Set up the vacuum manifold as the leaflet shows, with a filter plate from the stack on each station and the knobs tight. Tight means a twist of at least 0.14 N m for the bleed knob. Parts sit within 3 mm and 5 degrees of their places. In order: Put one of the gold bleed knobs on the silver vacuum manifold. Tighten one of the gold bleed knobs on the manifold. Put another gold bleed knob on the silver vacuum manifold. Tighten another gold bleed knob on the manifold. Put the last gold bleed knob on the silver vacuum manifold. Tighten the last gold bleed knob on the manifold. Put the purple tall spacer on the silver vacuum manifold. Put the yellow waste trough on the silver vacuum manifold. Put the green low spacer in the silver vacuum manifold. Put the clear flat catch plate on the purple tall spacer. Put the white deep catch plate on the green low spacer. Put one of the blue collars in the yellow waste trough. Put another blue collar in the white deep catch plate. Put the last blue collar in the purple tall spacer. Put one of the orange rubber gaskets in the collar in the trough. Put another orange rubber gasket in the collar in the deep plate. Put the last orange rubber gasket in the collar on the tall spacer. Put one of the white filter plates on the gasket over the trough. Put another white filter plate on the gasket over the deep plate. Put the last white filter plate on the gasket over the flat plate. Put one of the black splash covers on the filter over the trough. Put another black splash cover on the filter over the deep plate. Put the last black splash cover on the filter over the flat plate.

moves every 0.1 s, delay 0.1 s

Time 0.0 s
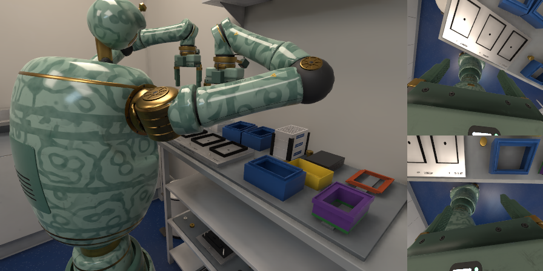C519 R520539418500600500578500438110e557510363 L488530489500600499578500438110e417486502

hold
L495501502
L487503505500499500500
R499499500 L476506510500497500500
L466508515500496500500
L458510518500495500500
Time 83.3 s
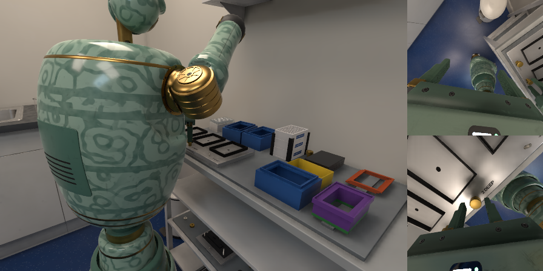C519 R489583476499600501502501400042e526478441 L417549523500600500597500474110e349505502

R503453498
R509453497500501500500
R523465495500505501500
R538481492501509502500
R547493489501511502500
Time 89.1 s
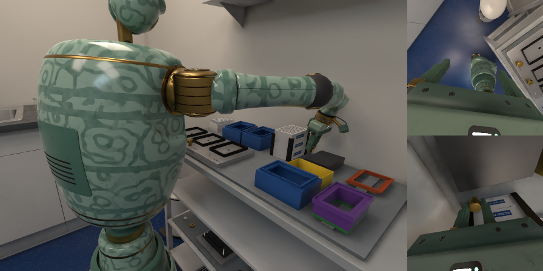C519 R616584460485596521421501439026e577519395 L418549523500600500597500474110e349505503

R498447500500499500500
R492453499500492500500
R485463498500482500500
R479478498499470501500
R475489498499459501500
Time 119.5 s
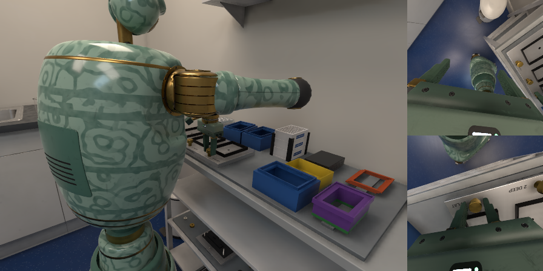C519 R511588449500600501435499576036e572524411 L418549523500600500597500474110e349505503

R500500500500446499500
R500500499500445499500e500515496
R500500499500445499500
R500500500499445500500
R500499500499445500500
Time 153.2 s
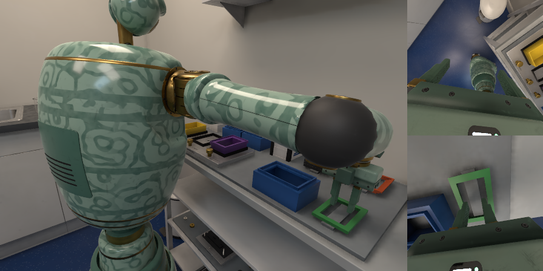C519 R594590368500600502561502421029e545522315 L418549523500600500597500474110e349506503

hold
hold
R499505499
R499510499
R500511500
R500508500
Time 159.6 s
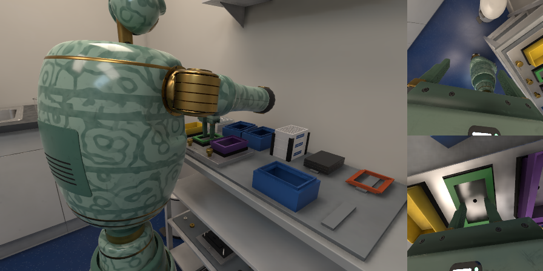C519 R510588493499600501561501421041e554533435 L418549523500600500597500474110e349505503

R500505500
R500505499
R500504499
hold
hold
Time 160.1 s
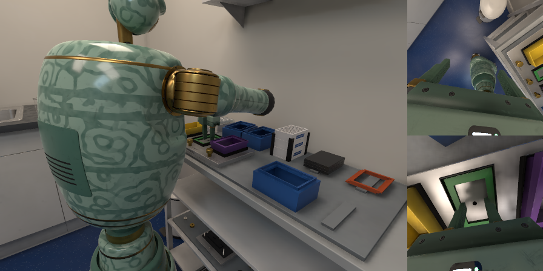C519 R511591493499600501561501421041e554535435 L418549523500600500597500474110e349505503

R500501500500500500490
R500501500500500500490
R500500500500500499490
hold
R500500499500500500500
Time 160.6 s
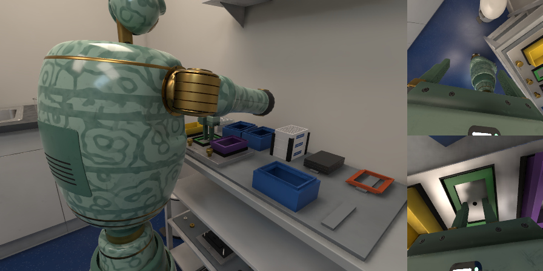C519 R511591493500600501561501421031e554535435 L418549523500600500597500474110e349505503

R500500499
hold
R499500500500500500497
hold
hold
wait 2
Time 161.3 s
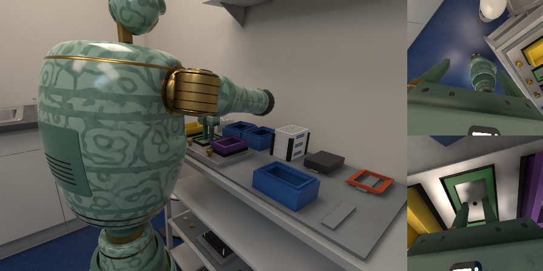C519 R511591493500600501561501421030e553535435 L418549523500600500597500474110e349505503

hold
hold
R500491499
R500480499
R500467500
R501457500
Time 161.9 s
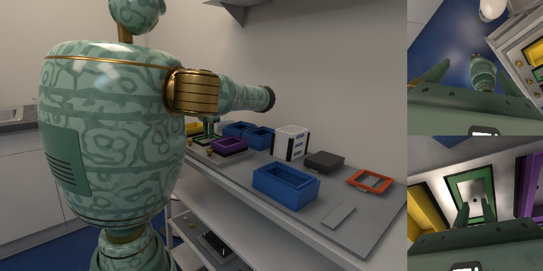C519 R510586493500600501561501421028e554532435 L418549523500600500597500474110e349505503

R505452501
R512453502e503471498
R527464504e506481494
R542475507e508489491
R549484508e508495490
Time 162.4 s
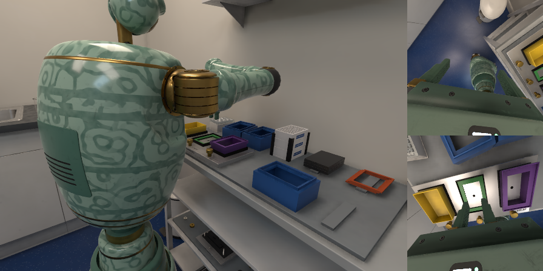C519 R519563495500600501561501421028e556517434 L417549523500600500597500474110e349505503

R550488508e506497493
R551489507e505498494
R550489507e502498499
R545490507
R537493506499500499500
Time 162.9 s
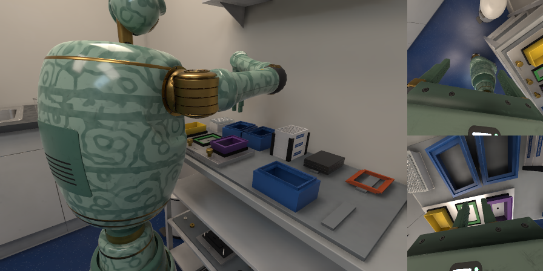C519 R546556501499600501561501421028e560515431 L418549523500600500597500474110e349505503

R526495504
R514497502
R507498501
R502499500
hold
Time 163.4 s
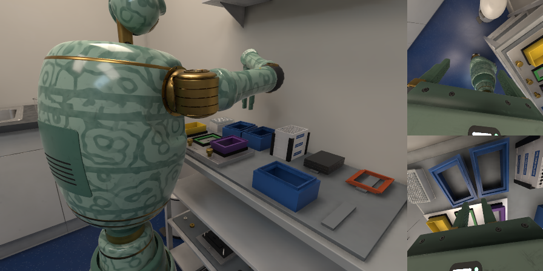C519 R556554503500600500561500421028e558514432 L418549523500600500597500474110e349505503

hold
B500501500
B503507500
B507518500
B512531500
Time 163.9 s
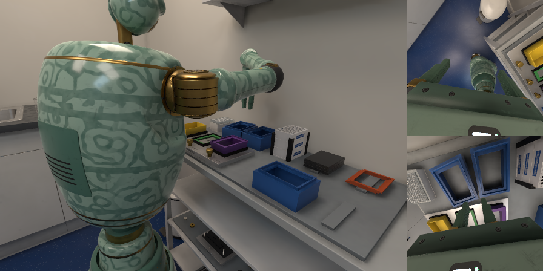C519 R555554504500600501561501421028e557514433 L417549524499600500597501474110e348505504

B516542500
B519549500
B520552500
B521554500
B520551500
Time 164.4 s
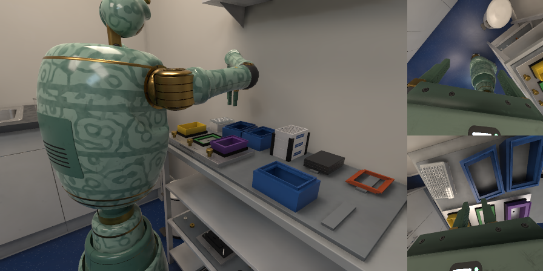C519 R539554526500600500561500421028e542514453 L400549546500600500597500474110e333505523

B517545500
B513534500
B509522500
B504510500
hold
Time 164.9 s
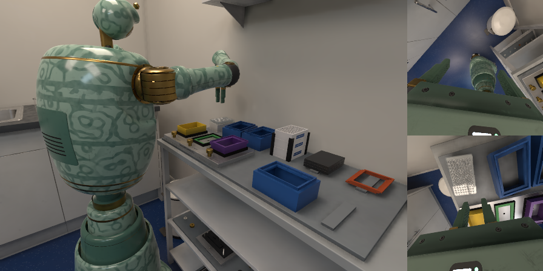C519 R527554543500600500561500421028e529514471 L388549563500600500597500474110e320506542

hold
hold
hold
hold
hold
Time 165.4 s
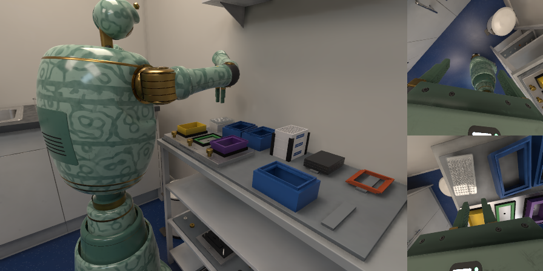C519 R527554543500600500561500421028e529514472 L388549563500600500597500474110e319505542

R501506503500501500515
R502514508500503500540
R503524514500504500531
R504531518500505500532
R504536518501506500500
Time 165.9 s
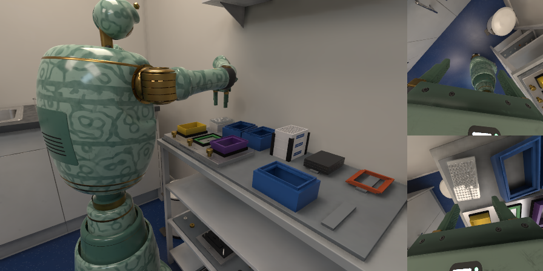C519 R528562547499600500557500418089e526517475 L388549563500600500597500474110e319505542

R504536515501506500500
R503529509
R501520504
R500511501501500499500
hold
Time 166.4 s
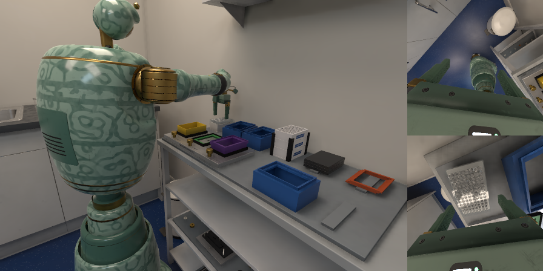C519 R529578553499600500552501414100e517525482 L388549563500600500597500474110e319505542

hold
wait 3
R500499500
hold
hold
hold
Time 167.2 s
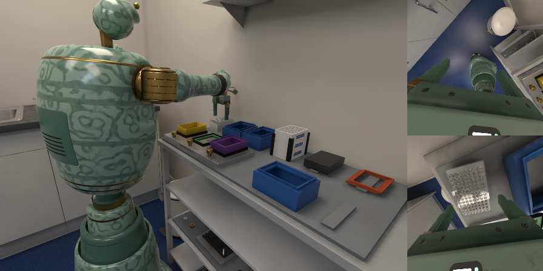C519 R529578553499600501552501414100e517526482 L388549563500600500597500474110e319505542

R497505501
R494511502
R495513502
R499511500
R500506499501500500500
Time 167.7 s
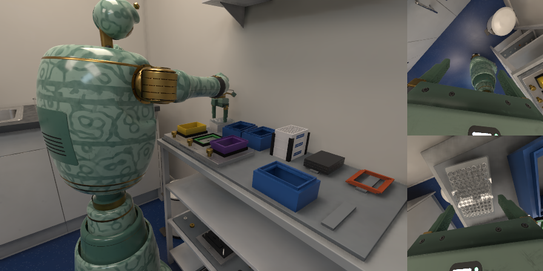C519 R527582554499600501552501414100e516527482 L388549563500600500597500474110e319506542

hold
hold
hold
R500499500500500500468
hold
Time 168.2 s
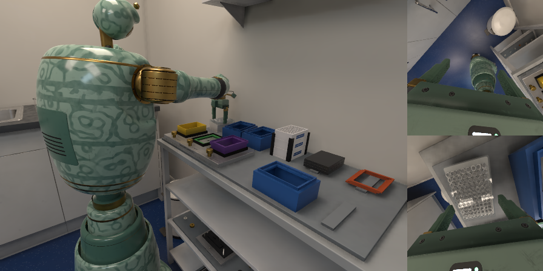C519 R528583554499600501552502414097e517529482 L388549563500600500597500474110e319505542

hold
hold
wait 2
R500491500
R500482499
R499472493
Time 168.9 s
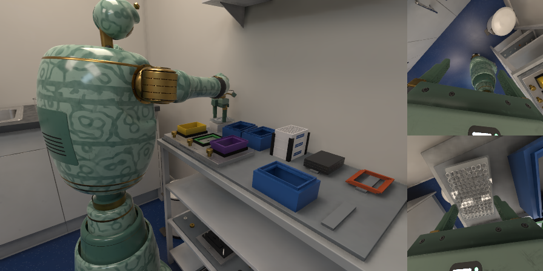C519 R528581554499600502552502414081e517528482 L388549563500600500597500474110e319506542

R499467485
R500475470500499500500
R499488456
R498496448499498501500
R497499447
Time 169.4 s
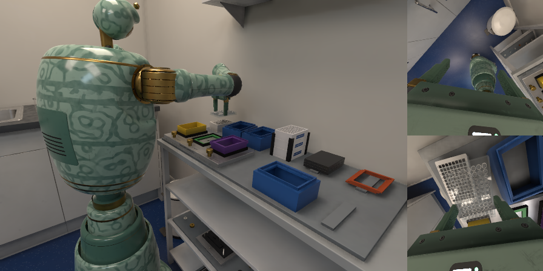C519 R528569539501600503553502415081e531524469 L388549563500600500597500474110e319506542

R497500448499498502500
R497500448499498501500
R497500448498498501500
R497500449498498501500
R497500448
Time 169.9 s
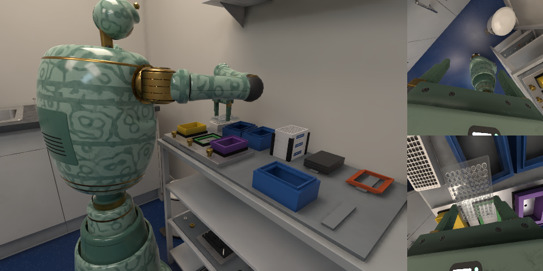C519 R527569511500600502556502417081e545524444 L388549563500600500597500474110e319506542

R498500447499498501500
R498500448
R497500448499498501500
R497500448
R497501448499499500500
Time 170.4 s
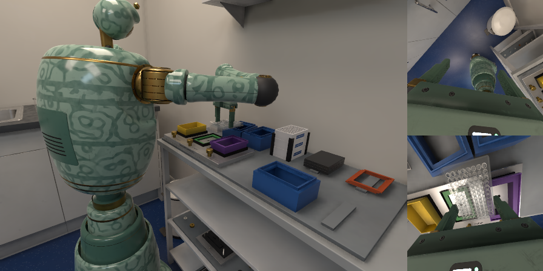C519 R527570483499600502559502419081e549522417 L388549563500600500597500474110e319506542

R498505452499498500500
R498511458
R499515474
R499516489
R500511496
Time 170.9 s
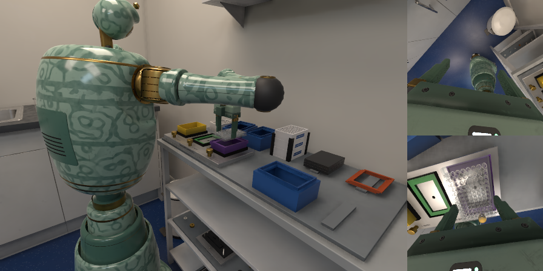C519 R527575463500600501560501420081e545521393 L388549562500600500597500474110e319506542

hold
hold
hold
R499500500
R499502500500499500500
R499503499
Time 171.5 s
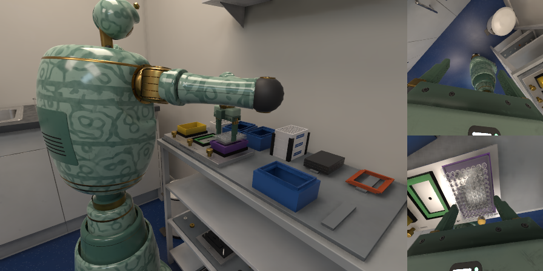C519 R527577462500600501560501420081e545522392 L388549563500600500597500474110e319505542

R500503499
R500504499
R500504499
R500504499
R500504500
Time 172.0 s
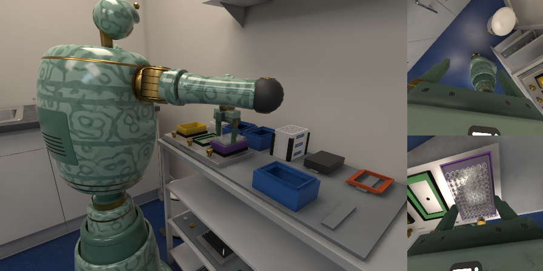C519 R527579462499600501561501421081e545522392 L388549563500600500597500474110e319505542

R500503500
hold
hold
R499500500500500500515
hold
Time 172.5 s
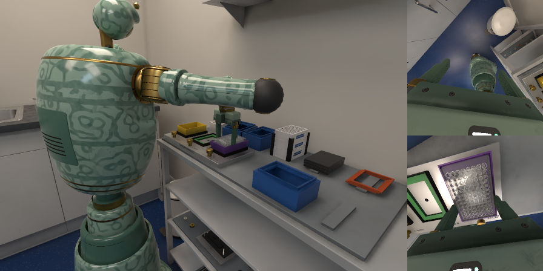C519 R527580462500600501561501421081e545522392 L388549563500600500597500474110e319505542

hold
R500500499
hold
hold
hold
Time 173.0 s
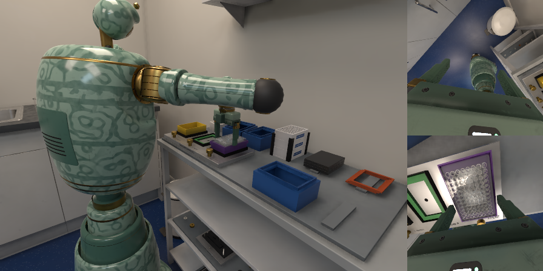C519 R527581462500600501561501421096e545523392 L388549563500600500597500474110e319505542

R500490501
R500480505
R500477518
R501480531500501500500
R502488543500502500500
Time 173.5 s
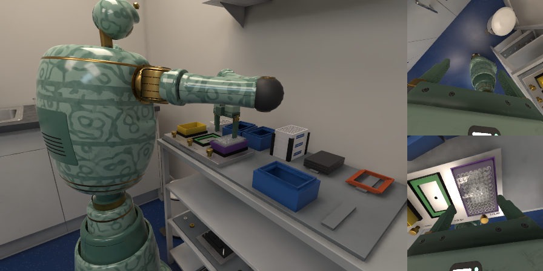C519 R527573467500600501561501421096e546522396 L388549562500600500597500474110e319505542

R502496549500502500500
R501500550500502500500
R501500550501502500503
R502500550
R502500551501501499500
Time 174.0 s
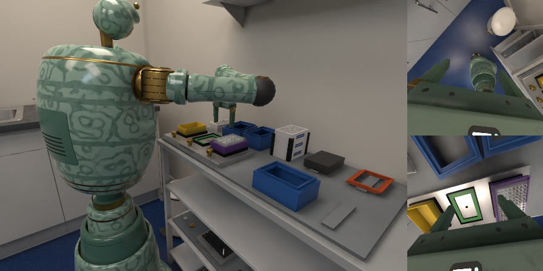C519 R527571494499600501558501418099e549524423 L388549563500600500597500474110e319505542

R502500550501502499500
R502500551501502500500
R502500551501502500500
R502500550501502499500
R503500550
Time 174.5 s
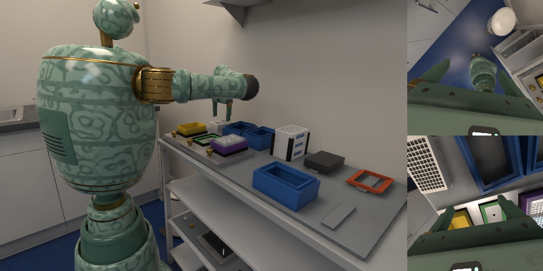C519 R527571522498600500555501416099e543524450 L388549563500600500597500474110e319505542

R503500550501502499500
R502501550
R502505548501502499500
R502515537
R501525523
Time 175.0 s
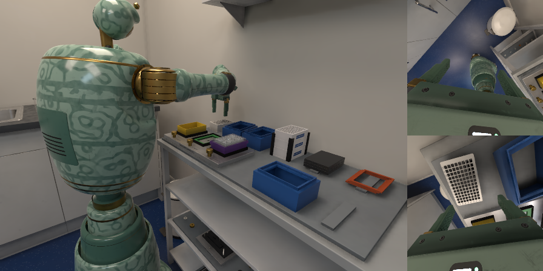C519 R527572549498600500552501415099e525523475 L388549563500600500597500474110e319505542

R502524511
R502517503
R501508500
hold
hold
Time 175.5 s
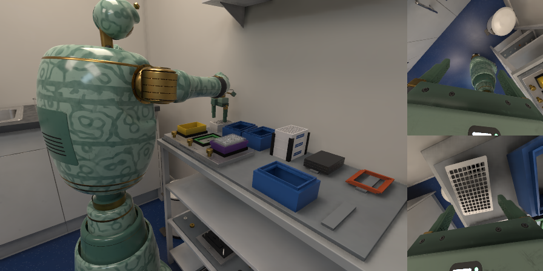C519 R527581554499600501552501415099e517527482 L388549563500600500597500474110e319505542

hold
R500507499
R499513499
R499517499
R500517499
R500513499
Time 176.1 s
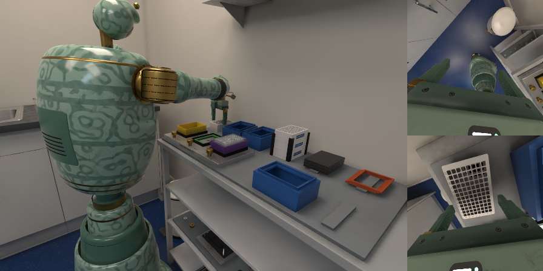C519 R527586554499600501552501415099e517530481 L388549563500600500597500474110e319505542

R499508500
hold
hold
hold
R500499500500500500469
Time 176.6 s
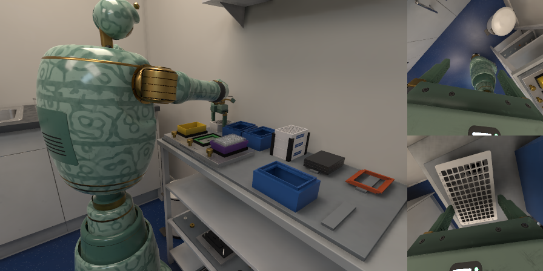C519 R527590554499600501552501415099e516532481 L388549563500600500597500474110e319505542

hold
hold
hold
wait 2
R500490499
R500478499
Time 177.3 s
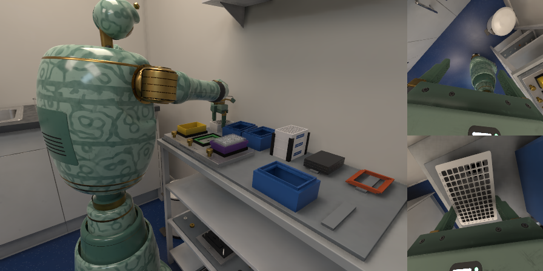C519 R527590554499600501552501415081e516532482 L388549563500600500597500474110e319505542

R500465500
R500456498
R496454489500500500500
R492460477
R487476463500498501500
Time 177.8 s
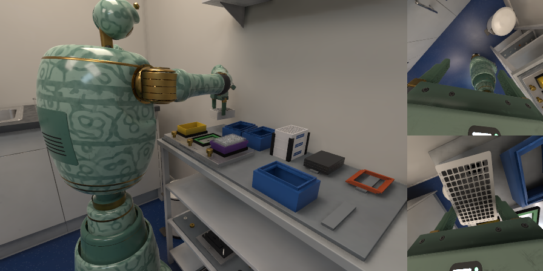C519 R526569550500600502552502415081e521524479 L388549563500600500597500474110e319505542

R483492453500497501500
R481499448499497501500
R480500447
R479500448498498501500
R479500448498497501500
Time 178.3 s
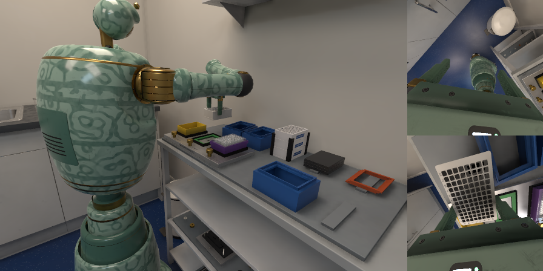C519 R517565524500600503556502417081e539522458 L388549563500600500597500474110e319506542

R480500447499497501500
R481501447499497501500
R481506449
R482513454499498500500
R488524469
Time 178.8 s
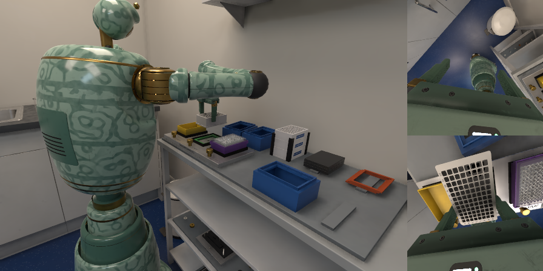C519 R508567496500600502560502420081e547520437 L388549563500600500597500474110e319506542

R494532485
R498528495
R499517498
R499507499
R499501499
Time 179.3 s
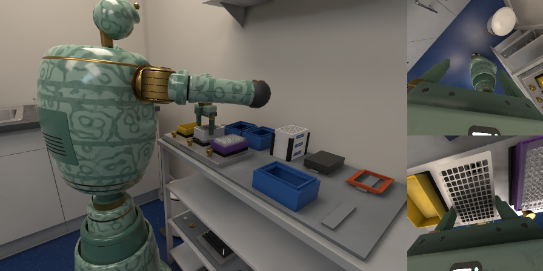C519 R506580489500600501560501420081e548527431 L388549563500600500597500474110e319506542

hold
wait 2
R499501499500499500500
R499503499e499506500
R499504499
R499503499
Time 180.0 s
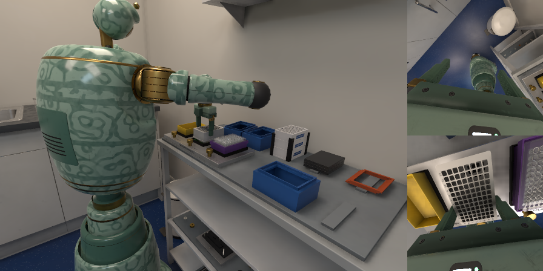C519 R506581489500600501561501421081e548528431 L388549563500600500597500474110e319505542

R499503499
R500504499
R500504500
R500503500
R500502500
